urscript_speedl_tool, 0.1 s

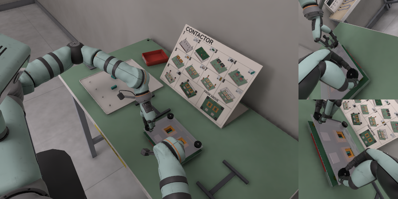R 89 729 440, 0 100 0, 48 0 88, 6, tips 13 27 104, 13 53 105, 5 38 52. L -5 730 581, 0 100 0, -52 0 86, 12, tips 13 -22 104, 13 -56 105, 6 -37 53. Base. Camera 1647, 0 70 71, 100 0 0

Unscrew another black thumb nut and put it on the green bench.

speedl(in_tool([0.000, 0.000, 0.000, 0.00, 0.00, 0.00]), a=5) # right
rq_move(255) # right
set_thumb([0.000, 0.000, 0.000]) # right
set_index([0.000, 0.000, 0.000]) # right
set_middle([0.000, 0.000, 0.000]) # right
speedl(in_tool([-0.002, 0.000, 0.007, 0.00, 0.01, -0.60]), a=5) # left
rq_move(255) # left
set_thumb([0.000, 0.000, 0.000]) # left
set_index([0.000, 0.000, 0.000]) # left
set_middle([0.000, 0.000, 0.000]) # left
set_base([0.000, 0.000, 0.00])
